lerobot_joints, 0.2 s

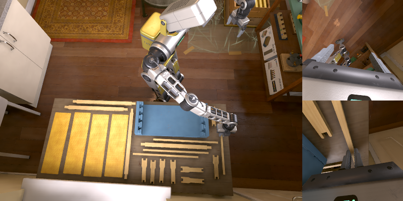R joints 78 15 -107 35 -95 67 -95, 623 -253 18, 13 -22 -97, 86 51 0, 11. L joints 115 85 -101 122 -80 101 -82, 329 360 250, 0 0 -100, 87 -50 0, 110. Torso joints 450. Base. Camera 378 -642 1293, -22 25 -94, 83 55 -5
{"right_j1.pos": 78.4, "right_j2.pos": 14.9, "right_j3.pos": -107.4, "right_j4.pos": 35.0, "right_j5.pos": -95.4, "right_j6.pos": 67.3, "right_j7.pos": -94.6, "right_grip.pos": 10, "left_j1.pos": 115.4, "left_j2.pos": 84.8, "left_j3.pos": -100.7, "left_j4.pos": 121.7, "left_j5.pos": -80.2, "left_j6.pos": 101.2, "left_j7.pos": -82.1, "left_grip.pos": 100, "t1.pos": 449.7, "forward.pos": 0.0, "left.pos": 0.0, "turn_left.pos": 0.0}

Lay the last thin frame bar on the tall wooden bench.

{"right_j1.pos": 78.4, "right_j2.pos": 15.0, "right_j3.pos": -107.4, "right_j4.pos": 35.1, "right_j5.pos": -95.4, "right_j6.pos": 67.3, "right_j7.pos": -94.6, "right_grip.pos": 25, "left_j1.pos": 115.4, "left_j2.pos": 84.8, "left_j3.pos": -100.7, "left_j4.pos": 121.7, "left_j5.pos": -80.2, "left_j6.pos": 101.2, "left_j7.pos": -82.2, "left_grip.pos": 100, "t1.pos": 449.8, "forward.pos": 0.0, "left.pos": 0.0, "turn_left.pos": 0.0}
